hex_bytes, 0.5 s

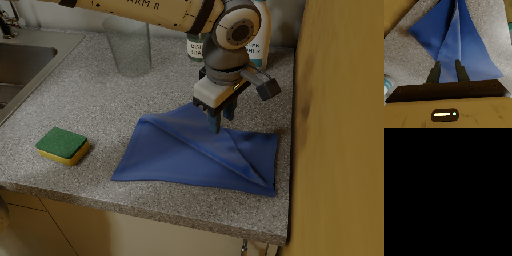R 38 425 454, -2 99 12, -67 8 -74, 33. Camera 1429, -3 70 71, 100 5 0

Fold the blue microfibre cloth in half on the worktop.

45565E8EF7C966CBE4B33
